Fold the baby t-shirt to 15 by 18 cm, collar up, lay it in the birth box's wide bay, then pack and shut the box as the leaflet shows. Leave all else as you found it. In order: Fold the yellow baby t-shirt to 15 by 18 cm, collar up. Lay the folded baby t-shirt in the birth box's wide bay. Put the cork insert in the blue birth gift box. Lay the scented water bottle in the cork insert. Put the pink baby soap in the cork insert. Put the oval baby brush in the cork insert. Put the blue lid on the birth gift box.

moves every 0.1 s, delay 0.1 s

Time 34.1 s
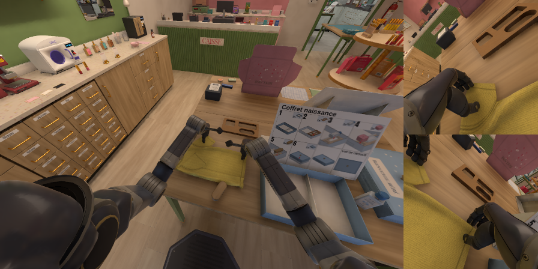C548 R554651351500600500527500596029t515525624i521569626m504569626r487570621l472572609e582623258 L504651380500600500473500404040t515481624i521426625m504426625r488425621l473423609e453624295 E514548

R500500498
R500501499 L500500499
R500502499 L500502499
R500502499 L500503499
Rt501499500
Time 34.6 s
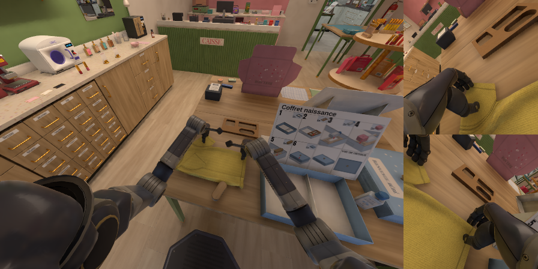C548 R554651351500600500526500596029t515525624i521569626m504569626r487570621l472572609e582623258 L504651381500600500473500404040t515481624i521426625m504426625r488425621l473423609e453624295 E514548

hold
hold
Rt500504501i500494500m500494500r500495500l500495500 Lt500496500i500504500m500504500r500505500l500505500
L499502498
Rt500505500i500494500m500494500r500495500l500495500 Lt500496500i500504500m500504500l500505500
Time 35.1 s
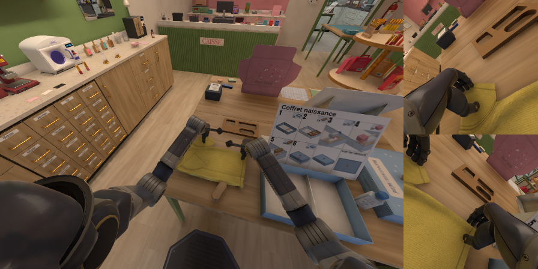C548 R554651351500600500526500596024t515526625i521565626m504565626r487566621l472568609e582623259 L504651381500600500473501404035t515479624i521428625m504429625r488428621l472427609e453624295 E514548

Rt500507499i500494499m500494499r500495500l501495500 L500503499t500496500i500504500m500504500r500504500l500505500
Rt500507499i500494499m500494499r500495500l501495500 Lt500496500i500504500m500504500r500504500l500505500
Ri500495500m500494500r500495500l500495500 Li500504500m500504500r500504500l500505500
Rt500505500i500496500m500495500r500495500l500495500 Lt501496500i500504500m500504500r500504500l500505500
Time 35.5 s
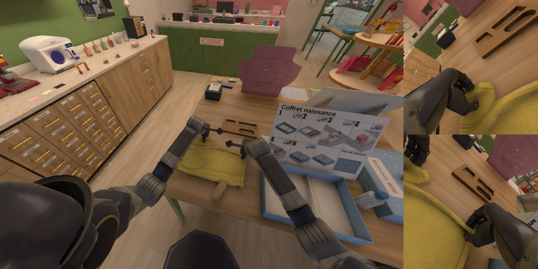C548 R554651351500600500526500596012t514531624i521558625m504558625r487560621l473562609e582623259 L505651381500600500473501404028t514476624i521433625m504433625r488433621l472433609e453624295 E514548

Rt501505500i500496500m500495500r500495500l500495500 Lt501495500i500504500m500504500r500504500l500505500
Rt501505500i500495500m500495500r500495500l500495500 Li500504500m500504500r500504500l500505500
Rt501506500i500495500m500495500r500495500l500495500 L499502499t500495500i500504500m500504500r500504500l500505500
Rt500507500i500495500m500495500r500495500l500495500 Lt500495500i500504500m500504500r500504500l500505500
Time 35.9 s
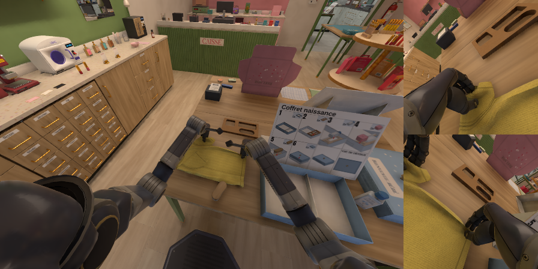C548 R554651351500600500526500596003t515535625i521553626m504552626r487554622l472556609e582623259 L505651381500600500473500404019t515472624i521437625m504438625r488438621l472439609e453624295 E514548

Rt500507499i500495499m500495499r500495500l500495500 L499503499t500495500i500504500m500504500r500504500l500505500
Rt500508500i500495499r500495500l500495500 Lt500494500i500505500m500504500r500504500l500505500
Rt501511496i499495498r500496500l500496500 Lt500494500i500505500m500504500r500504500l501505500
Rt503525490i498487495m500493497 Lt500494500i500505500m500504500r500505500l501506500
